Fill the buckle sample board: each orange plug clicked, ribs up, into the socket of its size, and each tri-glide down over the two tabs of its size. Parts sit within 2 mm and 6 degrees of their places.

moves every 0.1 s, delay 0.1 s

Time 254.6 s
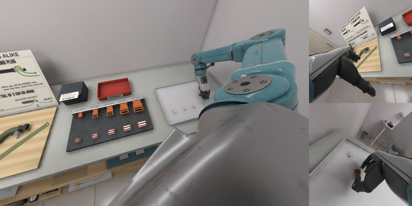C551 R573627367515599505504505400017t517525606i517569607m506544575e583540336 L385574255500600500575500434096t515512623i521394624m504394625e393575187 E451552

R501500500500517503500
R501500500500516503500
R501500500501516503500
R501500500501516503500
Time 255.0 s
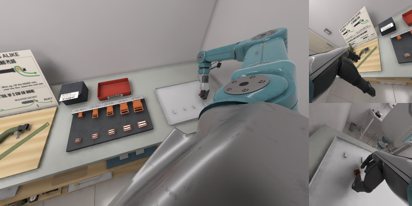C551 R573627367511599502479504402017t517525606i517569607m506544575e584540335 L385574255500600500575500434096t515512623i521394624m504394625e393575187 E451552

R502500500500516503500
R502501500500516503500
R501501499500516503500
R501500499500517504500
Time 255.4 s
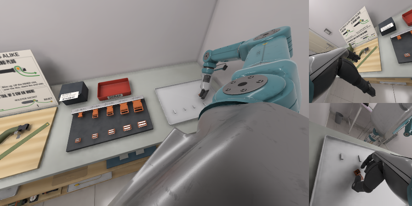C551 R574627367507600500455504411017t517525606i517569607m506544575e586539334 L385574255500600500575500434096t515512623i521394624m504394625e393575187 E451552

R502500499500517504500
R501501500501516503500
R501502500501515503500
R501502499500513503500
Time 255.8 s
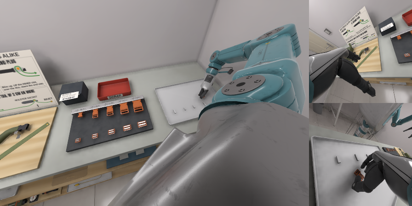C551 R574628367502600500435501424017t517525606i517569607m506544575e588537333 L385574255500600500575500434096t515512623i521394624m504394625e393575187 E451552

R500501500500510502500e505501496
R499501500500506501500 Le500500500
R499500500500503501500
hold
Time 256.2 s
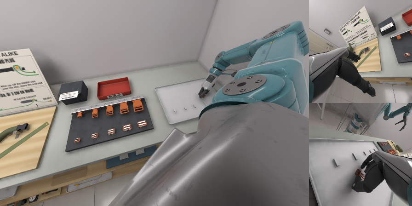C551 R576627368500600499426499433017t517525606i517569607m506544575e591536334 L388573256500600500575500434096t515512623i521394624m504394625e396574187 E451552

hold
hold
hold
hold
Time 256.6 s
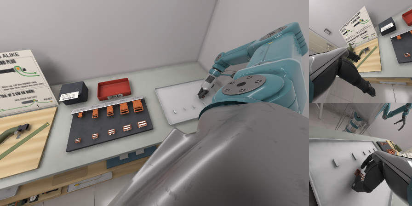C551 R574628367499600499425499434017t517525606i517569607m506544575e589536332 L385574255500600500575500434096t515512623i521394624m504394625e393575187 E451552

R501502499
R501503499
R500504499
R499504499
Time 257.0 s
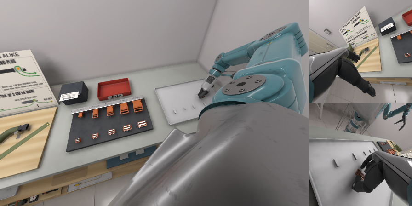C551 R574629366499600500425499434017t517525606i517569607m506544575e588537332 L385574255500600500575500434096t515512623i521394624m504394625e393575187 E451552

R499503500
R500503500
hold
hold
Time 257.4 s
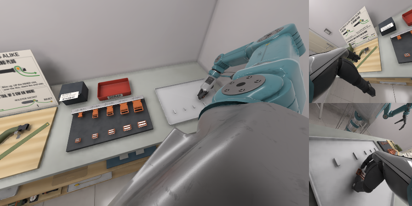C551 R574630366499600499425499434017t517525606i517569607m506544575e588537333 L385574255500600500575500434096t515512623i521394624m504394625e393575187 E451552

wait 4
Rt500505500i500495500
hold
hold
Ri500495500
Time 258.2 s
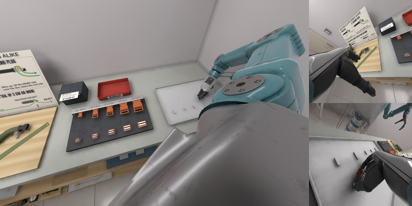C551 R574630366499600500425499434011t517528606i517565607m506544575e588537333 L385574255500600500575500434096t515512623i521394624m504394625e393575187 E451552

Rt500501500
Rt500501500i500495500
Rt500499500i500499500
Rt500501499i500498499m500500499
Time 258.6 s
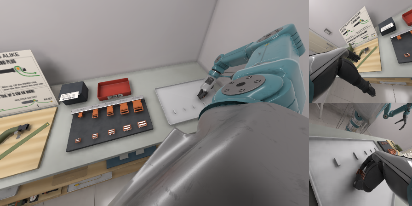C551 R574630366499600500425499434008t517530606i518561608m506544575e588537333 L385574255500600500575500434096t515512623i521394624m504394625e393575187 E451552

Rt501503498i501497498m500500497
hold
Rt501504499i501496499m500500497
Rt500503499m500500497
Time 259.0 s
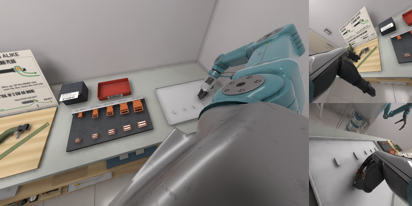C551 R574630366499600500425499434007t518531606i518562608m506544572e588537333 L385574255500600500575500434096t515512623i521394624m504394625e393575187 E451552

Ri500495498m500500497
Rm500500497
hold
Rm500500497
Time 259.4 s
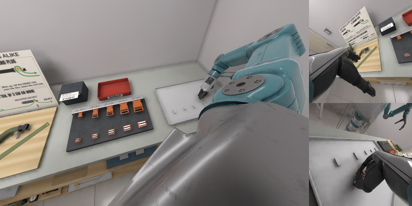C551 R574630366499600500425499434006t518531606i518562608m507544568e588537333 L385574255500600500575500434096t515512623i521394624m504394625e393575187 E451552

R500499500
R500498500m500500497
R500497500
R499495500m500501497
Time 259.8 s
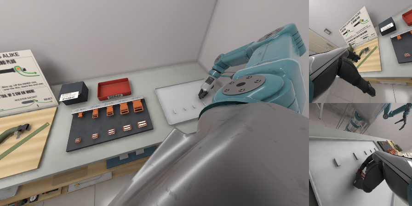C551 R574630366499600500425499434006t518531606i518561608m507544565e588537332 L385574255500600500575500434096t515512623i521394624m504394625e393575187 E451552

R499494500
R500493500
R501492500
R501494500
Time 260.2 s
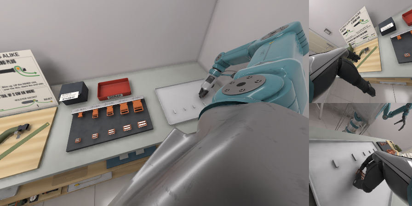C551 R574627366499600500425499434007t518531606i518561608m507545563e589535331 L385574255500600500575500434096t515512623i521394624m504394625e393575187 E451552

hold
hold
hold
R495498498
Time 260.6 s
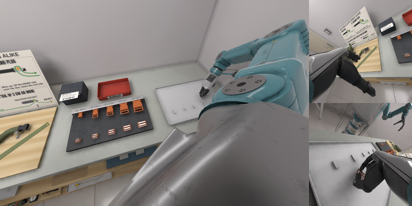C551 R574626366499600499425499434007t518531606i518561608m507545563e590535331 L385574255500600500575500434096t515512623i521394624m504394625e393575187 E451552

R489495495500501500500
R482492493
R476491490500502499500
R472489489
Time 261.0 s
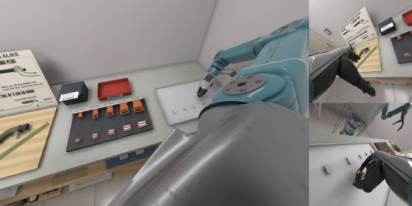C551 R567623363500600500424500435007t518531606i518561608m507545563e592531329 L385574255500600500575500434096t515512623i521394624m504394625e393575187 E451552

R470489488500502500500
R469492487500503500500
R468495486500503500500
R468497486500503500500
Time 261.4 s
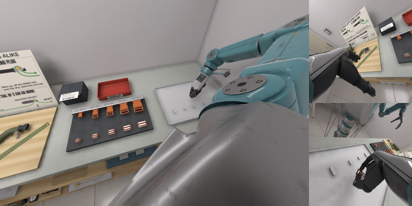C551 R553619358501600500422501438007t518531606i518561608m507545563e593527326 L385574255500600500575500434096t515512623i521394624m504394625e393575187 E451552

R467497485500503500500
R466498485500503500500
R466499484500503500500
R467499484500503500500
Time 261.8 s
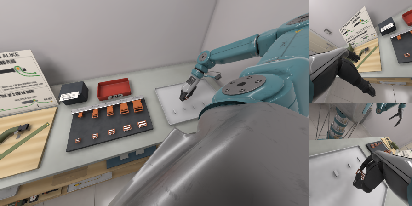C551 R539619351502600500419502442007t518531606i518561608m507545563e593527327 L385574255500600500575500434096t515512623i521394624m504394625e393575187 E451552

R468498484500503500500
R468498484500503500500
R468497485501503500500
R467498486501503500500t498503498
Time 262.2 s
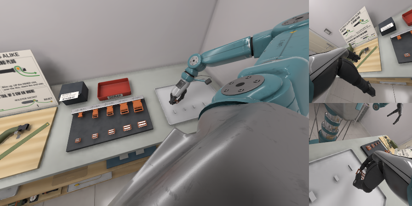C551 R525618345503600501416503445007t518531606i518561608m507545563e591529329 L385574255500600500575500434096t515512623i521394624m504394625e393575187 E451552

R467499486500503500500
R466499486500503500500
R466499486500503500500
R466498487500503500500
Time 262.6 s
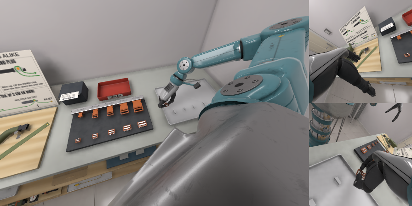C551 R510617338503600501414503449007t517531606i518562608m507545563e587534333 L385574255500600500575500434096t515512623i521394624m504394625e393575187 E451552

R465499488500504500500
R465500488
R465501488500503500500
R466501489501503500500
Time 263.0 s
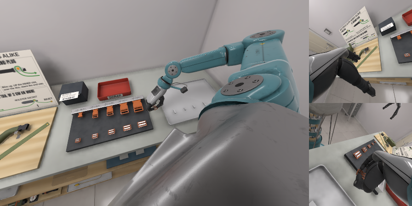C551 R495617333504600501412504453007t517531606i518562608m507545563e579543339 L385574255500600500575500434096t515512623i521394624m504394625e393575187 E451552

R466501490501503500500
R465500490500503500500
R464499491500503500500
R465499491500503500500e470517509
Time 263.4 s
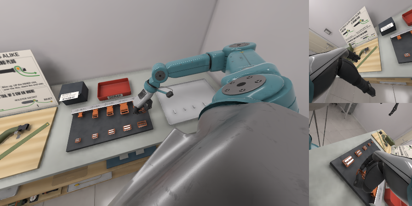C551 R480617329504600501410505457007t517531606i518562608m507545563e568553343 L385574255500600500575500434096t515512623i521394624m504394625e393575187 E451552

R466499491500503500500
R466500490501503500500
R466500489501503500500
R466500490500502500500
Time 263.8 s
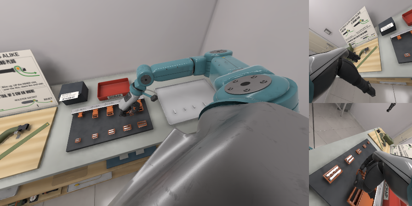C551 R465617325505600502408505461007t517531606i518562608m507545563e554560346 L385573255500600500575500434096t515512623i521394624m504394625e393575187 E451552

R466500491500502500500
R465499491501503500500t501502498
R465498490501503500500
R465499489500503500500
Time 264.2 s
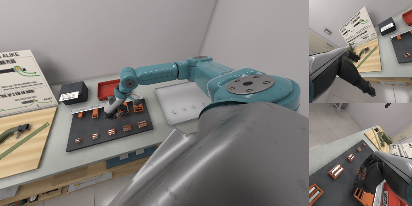C551 R450617321506600502407506465007t517531606i518561608m507545563e539565346 L385573255500600500575500434096t515512623i521394624m504394625e393575187 E451552

R465500489500502500500
R465501489501502500500
R465502490e465502493
R465502491500502500500
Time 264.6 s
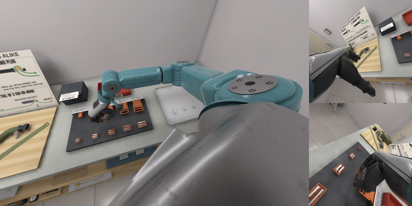C551 R435617316507600502406507467007t518531606i518561608m507545563e523568343 L385574255500600500575500434096t515512623i521394624m504394625e393575187 E451552

R464501493
R464503495500501500500
R465504496501501501500
R466505497501502501500
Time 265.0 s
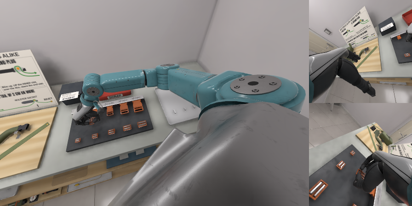C551 R419618314507600502405507469007t518531606i518561608m507545563e508568337 L385574255500600500575500434096t515512623i521394624m504394625e393575187 E451552

R467505499
R470508501
R476512504
R484510507
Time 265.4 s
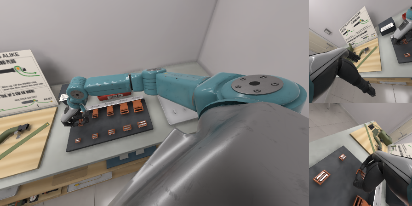C551 R406622314507600502405507470007t518531606i518561608m507545563e496568330 L385574255500600500575500434096t515512623i521394624m504394625e393575187 E451552

R491505509
R496502506
R499501503
hold
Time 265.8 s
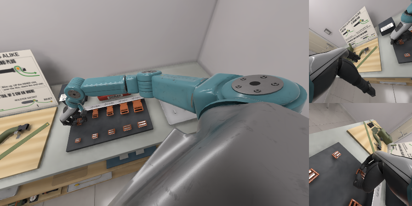C551 R404624317507600502405507470007t518531606i518561608m507545563e494568329 L385574255500600500575500434096t515512623i521394624m504394625e393575187 E451552

hold
R500500501
R500500503
R499500504
hold
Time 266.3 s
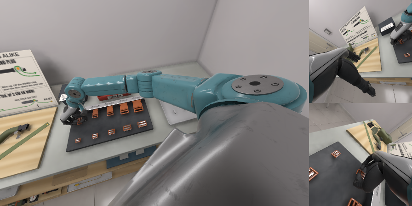C551 R404624318506600502405507471007t518531606i518561608m507545563e494568329 L385574255500600500575500434096t515512623i521394624m504394625e393575187 E451552

R499500501
hold
hold
hold
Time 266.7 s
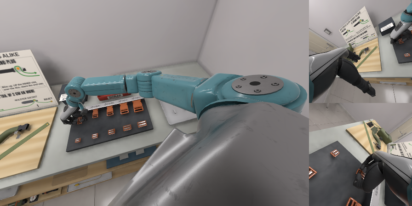C551 R403624318506600502405507471007t518531606i518561608m507545563e494568328 L385574255500600500575500434096t515512623i521394624m504394625e393575187 E451552

R500500501
R499501502
hold
R499500502
R499499502
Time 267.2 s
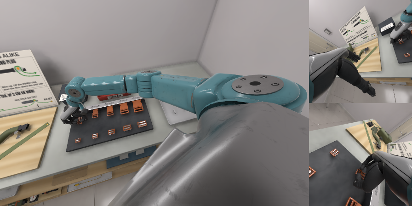C551 R403624319506600502405507471007t518531606i518561608m507545563e493568328 L385574255500600500575500434096t515512623i521394624m504394625e393575187 E451552

hold
hold
R500500501
hold
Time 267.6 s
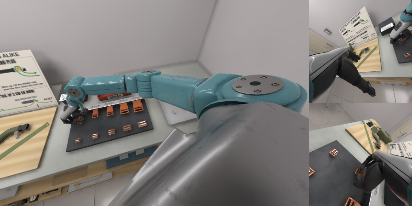C551 R403624319506600502405507471007t518531606i518561608m507545563e493568328 L385574255500600500575500434096t515512623i521394624m504394625e393575187 E451552

R500500500
R501499496
R503498491
R508496487
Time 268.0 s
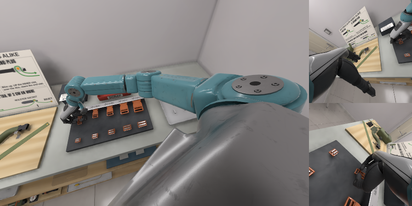C551 R403623318506600503405507471006t518532606i518561608m507545563e494568329 L385574255500600500575500434096t515512623i521394624m504394625e393575187 E451552

R514492487499500499500t498502499
R521490489498500499500
R527490492498500500500
R530494495e528500517
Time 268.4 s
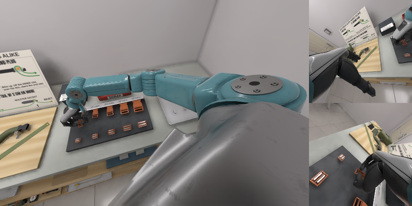C551 R410620313507600501405507470006t517532607i518561608m507545563e502569334 L385574255500600500575500434096t515512623i521394624m504394625e393575187 E451552

R530497498498500500500
R530499501
R530500503498499500500
R531499505498499500500
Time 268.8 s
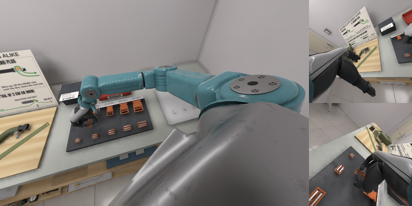C551 R423619312506600500405506470006t517532607i518561608m507545563e514570340 L385574255500600500575500434096t515512623i521394624m504394625e393575187 E451552

R532498506
R532499506498500499500
R533500507
R532500507498500500500
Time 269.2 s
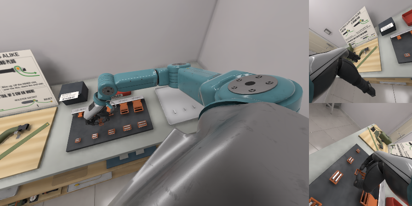C551 R437618315506600497405505470006t517532607i518561608m507545563e528569343 L385574255500600500575500434096t515512623i521394624m504394625e393575187 E451552

R531500507
R530501508498500500500
R530501508
R531500508
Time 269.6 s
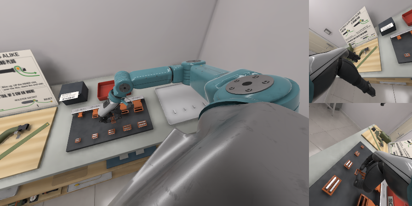C551 R451618318505600495405504470006t517532607i518561608m507545563e542566345 L385574255500600500575500434096t515512623i521394624m504394625e393575187 E451552

R532500508498499500500
R531499508
R530499508498500499500
R530500508498500499500
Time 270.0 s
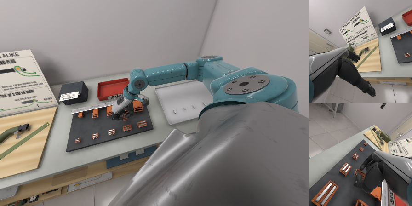C551 R464618321505600493405503469006t517532607i518561608m507545563e556561345 L385574255500600500575500434096t515512623i521394624m504394625e393575187 E451552

R531501508498500500500
R530502508
R530502507498500500500
R530502508
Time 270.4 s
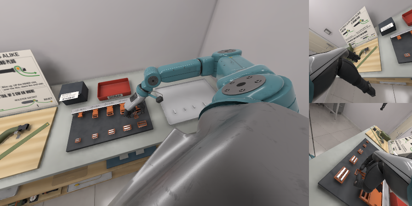C551 R478618324505599491405502469006t517532607i518561608m507545563e569554342 L385574255500600500575500434096t515512623i521394624m504394625e393575187 E451552

R531501508498500500500
R531502507
R530502507499499500500
R530502508498499500500
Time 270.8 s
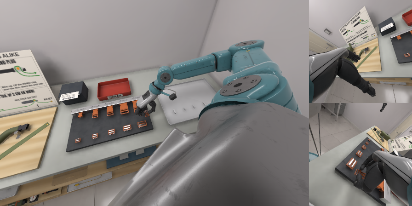C551 R491619327504599488405501469006t517532607i518561608m507545563e579545339 L385574255500600500575500434096t515512623i521394624m504394625e393575187 E451552

R530502509t501502498
R531502508
R531501506499500499500
R531503505498500499500
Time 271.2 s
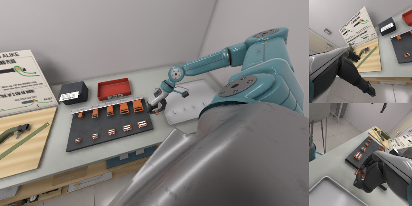C551 R504620331504599487405500469006t518532606i518561608m507545563e585536335 L385574255500600500575500434096t515512623i521394624m504394625e393575187 E451552

R531505506
R530507507499500500500
R529509507
R526510508
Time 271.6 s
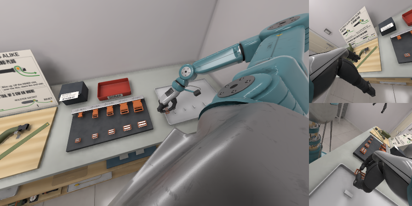C551 R517622333505599485405500469006t518532606i518561608m507545563e589530331 L385574255500600500575500434096t515512623i521394624m504394625e393575187 E451552

R522510507
R516509505
R511508503
R505505502
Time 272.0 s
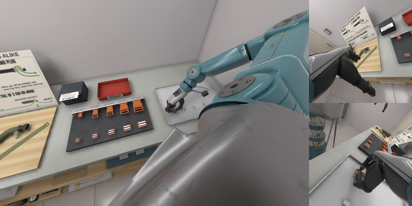C551 R526626336505599485405499469006t518532606i518561608m507545563e590529330 L385574255500600500575500434096t515512623i521394624m504394625e393575187 E451552

hold
R500500500
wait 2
R499500499
R499501499
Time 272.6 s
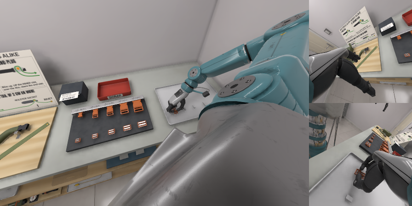C551 R527627336505599485405500469006t518532606i518561608m507545563e590529330 L385574255500600500575500434096t515512623i521394624m504394625e393575187 E451552

R499502499
R500502500
hold
hold
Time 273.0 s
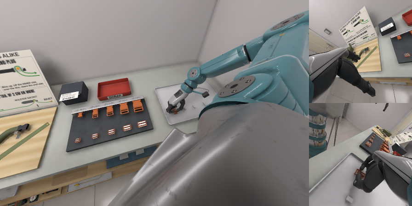C551 R527627336505599485405500469006t518532606i518561608m507545563e590530331 L385574255500600500575500434096t515512623i521394624m504394625e393575187 E451552

hold
R499501501
hold
hold
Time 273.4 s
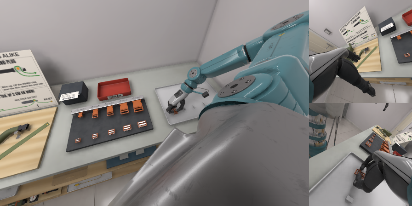C551 R526628336505599485405500469006t518532606i518561608m507545563e590530331 L385574255500600500575500434096t515512623i521394624m504394625e393575187 E451552

hold
Rt499501499
Rt499500499i501497498m500500501
Ri501497499m500500503
Rm500499504
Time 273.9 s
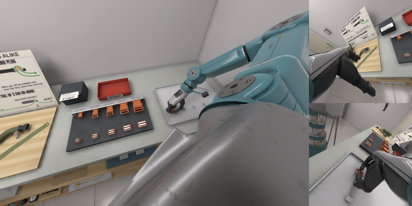C551 R526628336505599485405500469007t517531606i518561608m507545563e590530331 L385574255500600500575500434096t515512623i521394624m504394625e393575187 E451552

Ri500498500m500500502
Rt500501500i500499500m500500499
Rt500499500i499501499m500501497
Ri500502499
